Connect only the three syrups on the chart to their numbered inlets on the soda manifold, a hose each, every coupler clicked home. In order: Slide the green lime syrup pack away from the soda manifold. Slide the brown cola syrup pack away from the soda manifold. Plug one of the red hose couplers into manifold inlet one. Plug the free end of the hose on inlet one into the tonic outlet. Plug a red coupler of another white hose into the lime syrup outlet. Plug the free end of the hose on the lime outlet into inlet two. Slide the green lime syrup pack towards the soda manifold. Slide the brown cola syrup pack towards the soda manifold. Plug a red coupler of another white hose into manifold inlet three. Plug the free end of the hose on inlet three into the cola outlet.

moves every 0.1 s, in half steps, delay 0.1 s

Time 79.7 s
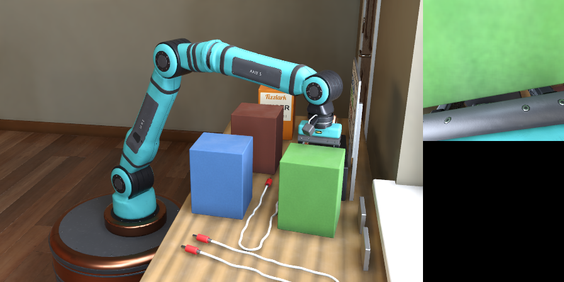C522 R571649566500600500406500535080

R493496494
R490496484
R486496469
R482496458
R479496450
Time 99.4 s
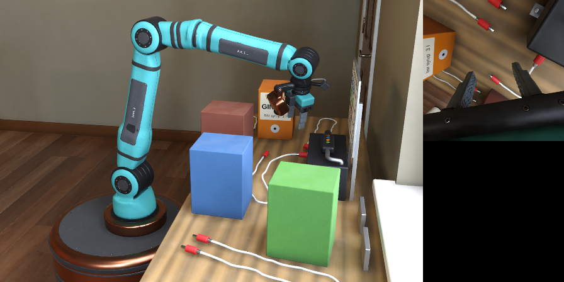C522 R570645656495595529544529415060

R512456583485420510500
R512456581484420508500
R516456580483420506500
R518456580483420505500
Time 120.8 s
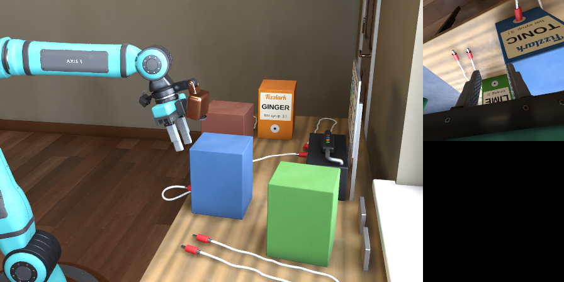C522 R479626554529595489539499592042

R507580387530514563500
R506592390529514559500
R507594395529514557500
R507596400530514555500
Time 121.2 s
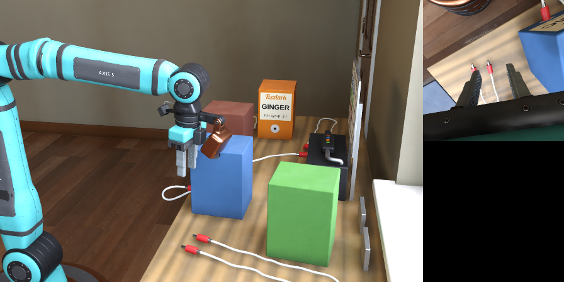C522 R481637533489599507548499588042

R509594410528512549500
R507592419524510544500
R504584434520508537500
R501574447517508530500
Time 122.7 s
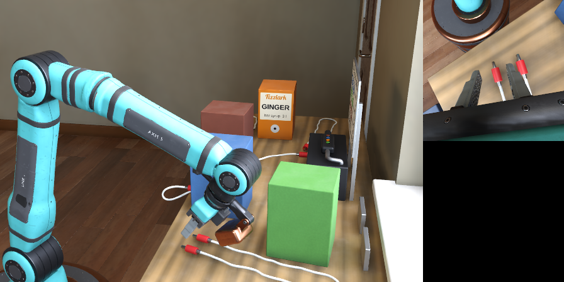C522 R483663511453582533557500582042

hold
hold
R497532499500490500500
R497562499497482499500
R497576499498482501500
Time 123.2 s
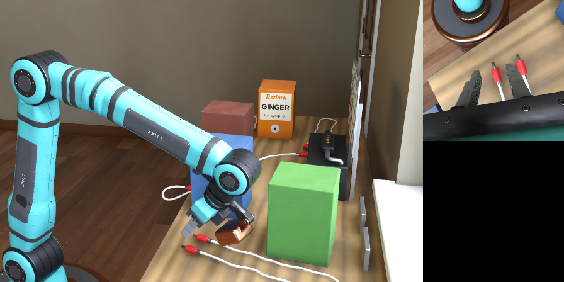C522 R483664511452582533556500583042

R498564501
R497542502
R497528502499498498500
hold
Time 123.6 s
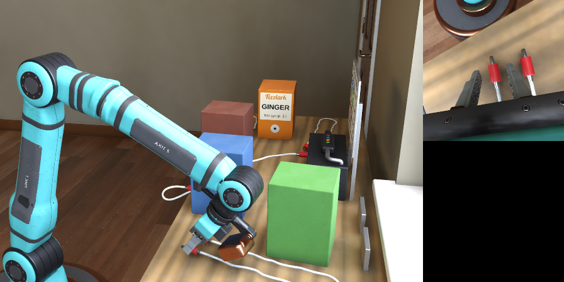C522 R483675511449581528550500587042

hold
hold
hold
R499498503500500500460
R499498503500500500460
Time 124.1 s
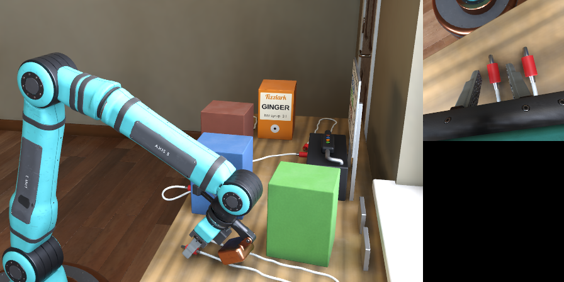C522 R482677511450582528549500587042

R498498501500500500466
hold
R498498501
hold
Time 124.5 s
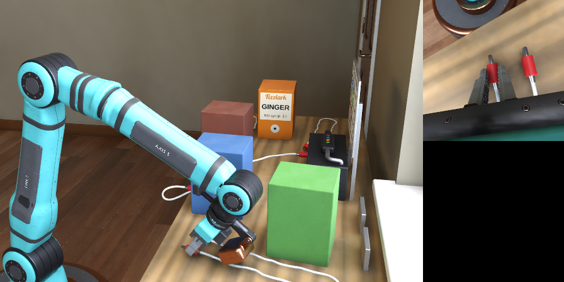C522 R483677511450582528549500587016

R499490503
R499474503
R499454503
R498432501
R498434501
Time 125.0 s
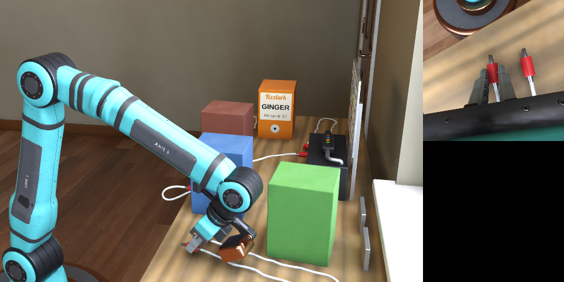C522 R483675511450582528549500587016

R498452501
hold
hold
hold
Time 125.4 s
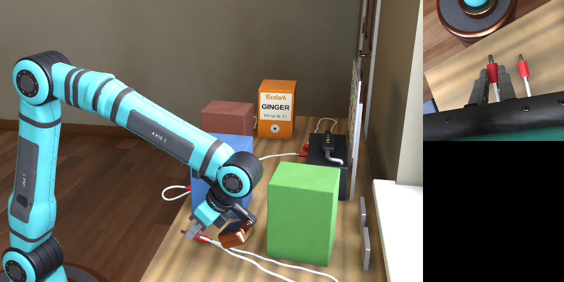C522 R483666511450582528549500587016

hold
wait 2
R498464501499498498500
R499428503498494497500
R504384503497484495500
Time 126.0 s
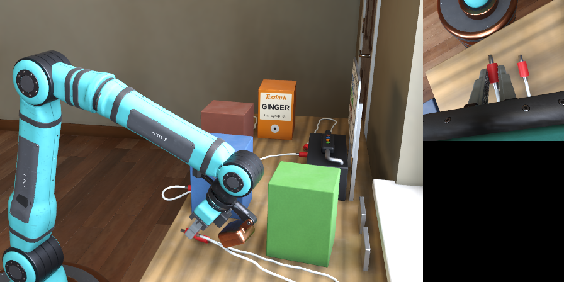C522 R483664511450582528549500587016

R509366504495474491500
R514372506495456487500
R519396507494440483500
R523430508495426478500
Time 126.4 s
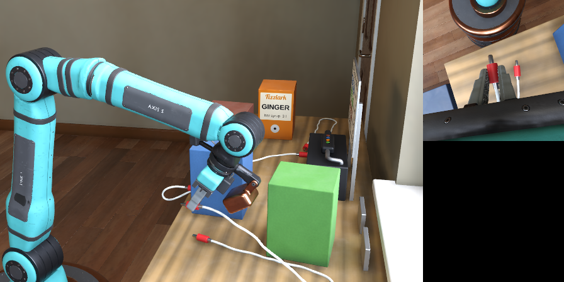C522 R485644511451585517533500594016

R525456507497420476500
R528476509499418474500
R531486510502418476500
R531490511505416476500
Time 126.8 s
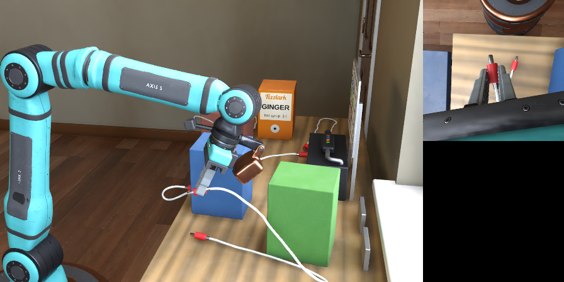C522 R489637512460592496489500599016

R532492513506416479500
R532492513508416481500
R530492515508416486500
R533494515509414489500
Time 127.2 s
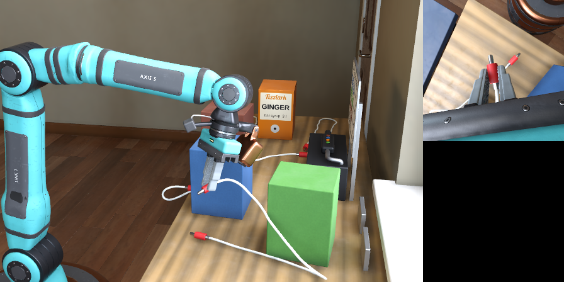C522 R495636514476596484445500583016

R532494517508414493500
R531492516506412494500
R529492517503414497500
R531492516499414498500
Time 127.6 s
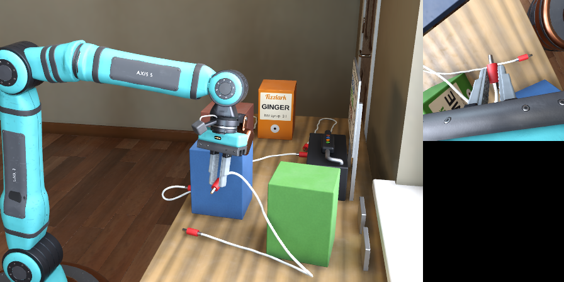C522 R500635517489597479412500547016

R532492516496414500500
R531492517494414500500
R530492517492414500500
R529492516488414499500
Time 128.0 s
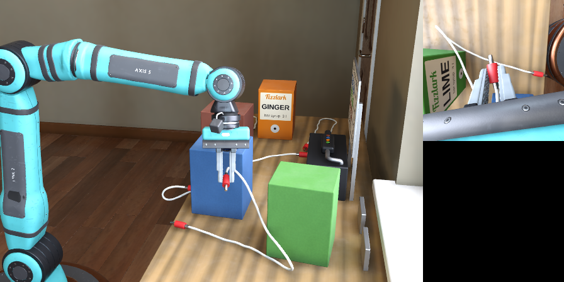C522 R506635519500597474400500500016

R531492516484414495500
R532494516483414493500
R534498517482416490500
R534510518482416487500
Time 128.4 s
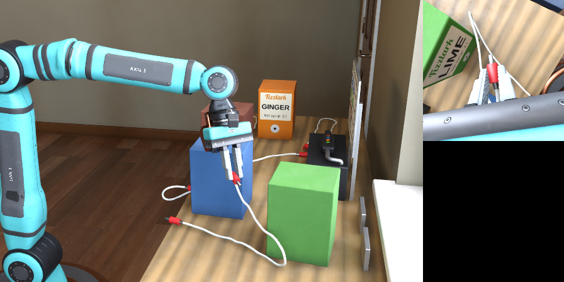C522 R510634521514594470409500458016

R533524518482418484500
R531556519485420480500
R530586518487426482500
R526614513492440483500
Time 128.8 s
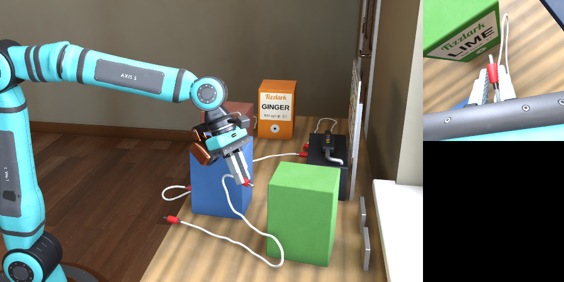C522 R517639524537589473442500418016

R524626508495458489500
R521620502498476492500
R522602499498486496500
R518576497
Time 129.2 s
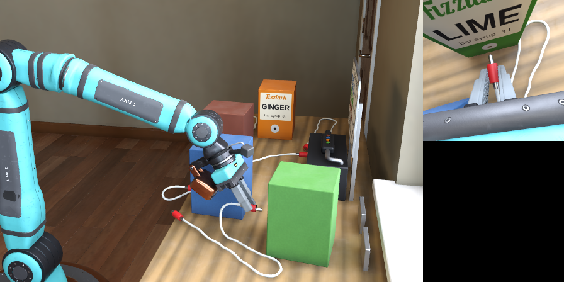C522 R521657526548586481463500407016

R514556497
R508532497
hold
hold
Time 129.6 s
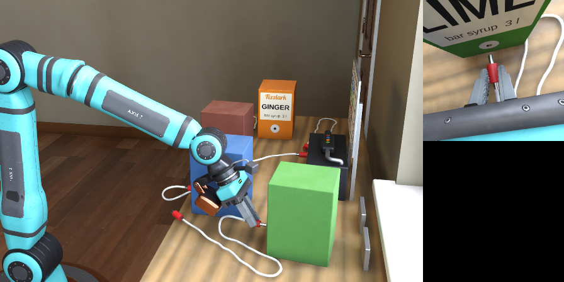C522 R524668525549585482466500406016

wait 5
R497498499
hold
hold
R506496498
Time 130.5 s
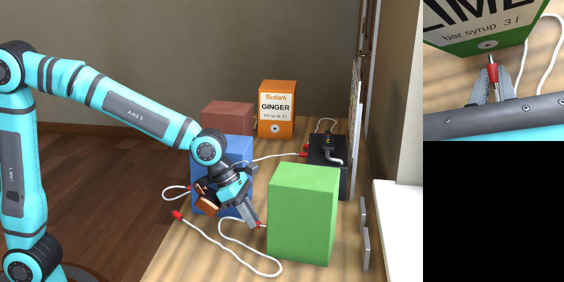C522 R524669525549585482466500406016

R512496493
R520496491
R522498490
R524496491
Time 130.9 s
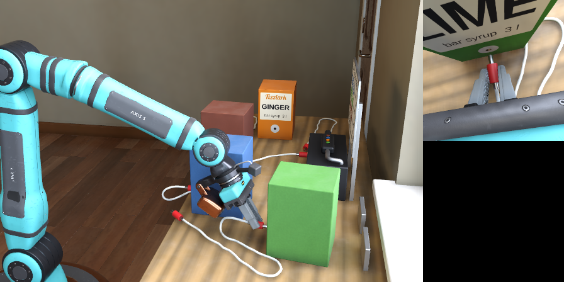C522 R526669524549585482466500406016

R523496492
R523498492
R528500490
R528502490
